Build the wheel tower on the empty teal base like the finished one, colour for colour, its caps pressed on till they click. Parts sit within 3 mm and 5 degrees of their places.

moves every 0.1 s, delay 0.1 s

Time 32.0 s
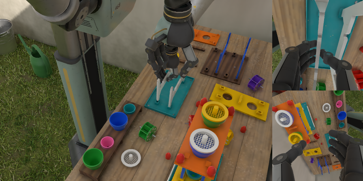C546 R522617384500600500422500562053t500463645i523534646m500534646r477534646e452535359 L532712474494600503591506458001t500511644i523492646m500492646r477492646e585608515

hold
L499499502
Lt500471483
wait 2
L500501501500500501500
L500503502501500502500
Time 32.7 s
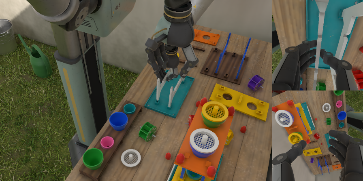C546 R522617384500600500422500562053t500463645i523534646m500534646r477534646e452535358 L532712474494600503591506458001t500511644i523492646m500492646r477492646e585608515

L499504502501500503500
L499504501
L499504501500500500500
L499505501
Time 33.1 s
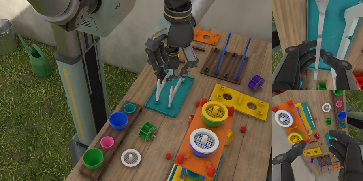C546 R522617384500600500422500562053t500463645i523534646m500534646r477534646e452535358 L532714475491600504591510459001t500511644i523492646m500492646r477492646e585610517

L500504501
L500504501
L500504501
L499504501
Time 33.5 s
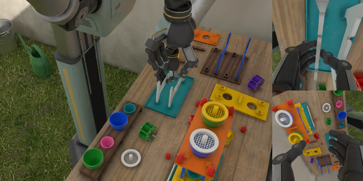C546 R522617384500600500422500562053t500463645i523534646m500534646r477534646e452535358 L532716474491600504591509459001t500511644i523492646m500492646r477492646e585611516

L499504501
L499504501
L499503501
hold
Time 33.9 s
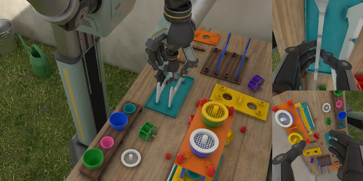C546 R522617384500600500422500562053t500463645i523534646m500534646r477534646e452534358 L532718474491600504590509458001t500511644i523492646m500492646r477492646e585613516

L500499501
hold
hold
hold
hold
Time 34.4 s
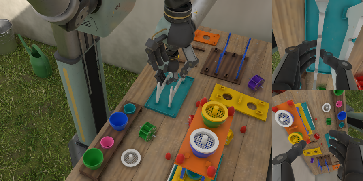C546 R522617384500600500422500562053t500463645i523534646m500534646r477534646e452535358 L532718474491600504591509459001t500511644i523492646m500492646r477492646e585612516

L499500501
Lt500475486i500514493m500514493r500514494
Lt500489495i500506497m500506497r500506497
Lt500501500i500499500m500500501r500499500
Lm500499500
hold
Lt500500499i500499500r500499500
Lt500502500i500498500m500498500r500498500
Lt500506500i500492500m500492500r500492500
L499499501t500512501i500489500m500488500r500490500
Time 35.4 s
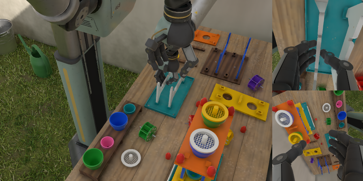C546 R522617384500600500422500562053t500463645i523534646m500534646r477534646e452535358 L532718474491600504591509459007t500514644i523490647m500490647r477489646e585613516

L500490501500499500500t500513500i500488500m500487500r500488500
L500478500500498500500t500513500i500488500m500488500r500488500
L502465496500496499500t500512500i500488500m500489500r500488500
L504458491500494499500t500511500i500489500m500489500r500489500
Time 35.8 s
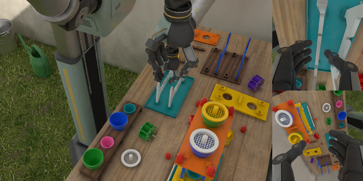C546 R522617384500600500422500562053t500463645i523534646m500534646r477534646e452535358 L532713474491600504591510460033t500527645i523477647m500476647r477477646e585610517

L509457480500493499500t500507500r500492500
Re502500500 L514463469500492499500t500503500e499464485
L518473460500492499500i500498500e496464477
L521482455500492499500e495474477
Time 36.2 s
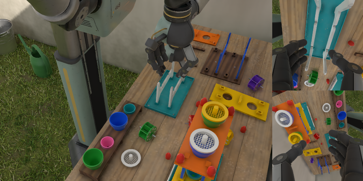C546 R522617384500600500422500562053t500463645i523534646m500534646r477534646e452535358 L536696466492600503595508470052t500536645i523467647m500466647r477466646e586596513

L522488453500492499500e494487477
L522490452499491499500e490493473
L522492451499491499500
L523494451499492499500
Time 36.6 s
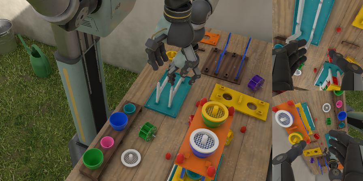C546 R522617384500600500422500562053t500463645i523534646m500534646r477534646e452534358 L546690445493600502598507482052t500536645i523466647m500466647r477466646e583588501

L521505456500492498500
L519518459500492498500
L513529471499493499500
L507535485499494499500
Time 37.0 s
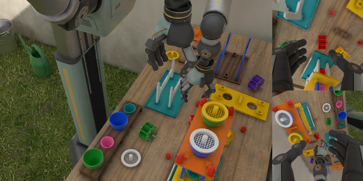C546 R522617384500600500422500562053t500463645i523534646m500534646r477534646e452534358 L557692424495600502600505494052t500536645i523466647m500466647r477466646e577590488

L503534495499495499500
L501527499499497499500
L500515501499499499500
L500505501
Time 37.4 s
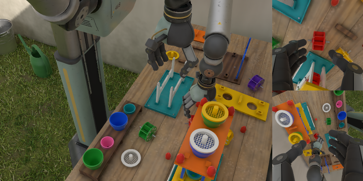C546 R522617384500600500422500562053t500463645i523534646m500534646r477534646e452534358 L559706420495600501600505502052t500536645i523466647m500466647r477466646e574600483

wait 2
L499499502
hold
L499499502
hold
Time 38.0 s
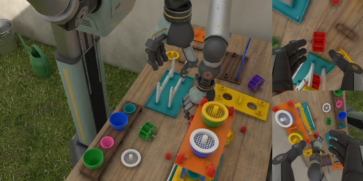C546 R522617384500600500422500562053t500463645i523534646m500534646r477534646e452534358 L559708420496600500600504502052t500536645i523466647m500466647r477466646e574601483

hold
L500507502
L500516502
L500519501
L500518500
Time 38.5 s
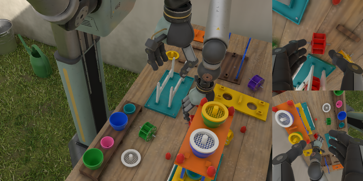C546 R522617384500600500422500562053t500463645i523534646m500534646r477534646e452534358 L559711420496600501600504502052t500536645i523466647m500466647r477466646e574603482

L499515501500500500500
L500510502
L500506501
hold
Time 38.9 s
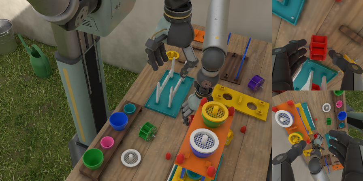C546 R522617384500600500422500562053t500463645i523534646m500534646r477534646e452534358 L559718420496600501600504502052t500536645i523466647m500466647r477466646e572608481

L499499501
hold
Lt500498500i500502500m500502500r500502500
Lt500495500i500505500m500505500r500505500
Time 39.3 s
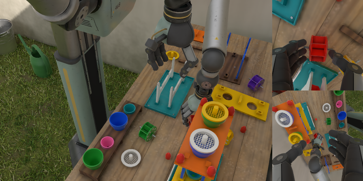C546 R522617384500600500422500562053t500463645i523534646m500534646r477534646e452534358 L559719420496600501600504502052t500536645i523466647m500466647r477466646e572608481

Lt500492500i500508500m500509500r500508500
Lt500495500i500505500m500505500r500505500
Lt500495500i500505500m500505500r500505500
Lt500495500i500505500m500504500r500505500
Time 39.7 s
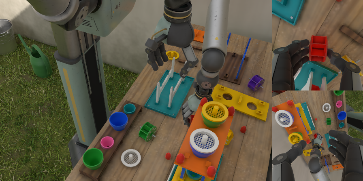C546 R522617384500600500422500562053t500463645i523534646m500534646r477534646e452534358 L559719420496600501600504502040t500530645i523472647m500472647r477472646e572608481

Lt500492498i500504499m500504499r500504499
Lt500482495i500509498m500509498r500509498
L500497501t500475490i500513496m500513496r500513496
L500490501t500478492i500512497r500511497e501492498
L499481501r500512497
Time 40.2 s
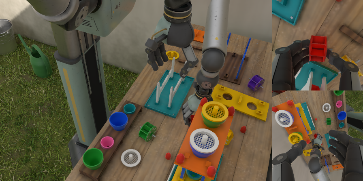C546 R522617384500600500422500562053t500463645i523534646m500534646r477534646e452534358 L559719420496600501600504502033t500526644i523475646m500475646r477475646e572608481

L499472502500501500500t500482494m500512497r500511497
L499464504500502500500t500483494i500511497m500511497
L497461513500504500500t500484495r500510498
L495461523500507500500i500510498m500510498
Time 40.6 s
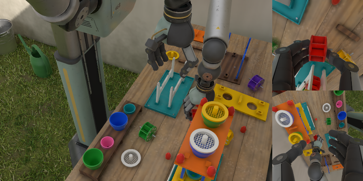C546 R522617384500600500422500562053t500463645i523534646m500534646r477534646e452534359 L559707420496600501600504500032t500525644i523475646m500475646r477475646e574600483

L492473535500508500500t500485495r500509498
L490483545500508500500i500509498m500509498e516483532
L489491550500508501500t500486496r500508498
L489494549500508501500i500508498m500508498
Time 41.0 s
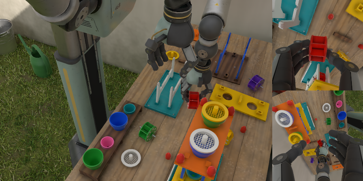C546 R522617384500600500422500562053t500463645i523534646m500534646r477534646e452534358 L555695434496600501599504489033t500526644i523475647m500475647r477475646e581591495

L488496550501509500500t500487496
L488495549501509500500r500507498
L488495550500508500500t500488496i500507498
L488496550500508500500
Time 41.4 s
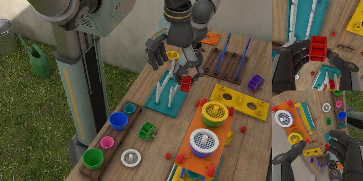C546 R522617384500600500422500562053t500463645i523534646m500534646r477534646e452534358 L550693455496600501597504476033t500526645i523475647m500475647r477475646e586588510

L489501547500508500500
L490507543500507500500e503503529
L492517533501507500500
L495525520501506500500t500486496
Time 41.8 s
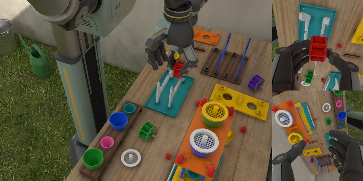C546 R522617384500600500422500562053t500463645i523534646m500534646r477534646e452535358 L545694476497600501594503465033t500526645i523476647m500476647r477475646e588589525

L497526510501504501500
L499521503500503500500
L499512501
hold
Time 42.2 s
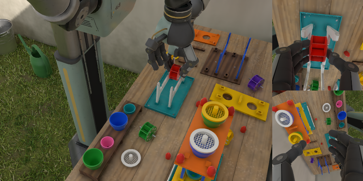C546 R523617384500600500422500562053t500463645i523534646m500534646r477534646e452535358 L543704481496600502591504459033t500526645i523476647m500476647r477475646e588597528

hold
hold
hold
L500500500
